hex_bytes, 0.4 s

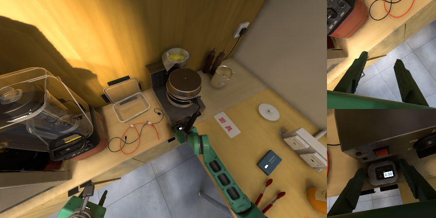R 93 673 232, -29 77 57, 90 0 44, 73. L -258 522 -72, -22 88 42, 85 38 -37, 56. Base. Camera 689, 0 88 48, 100 0 0

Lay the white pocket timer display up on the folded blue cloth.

7F87FB7FB800800800861800800800800800800768800800800
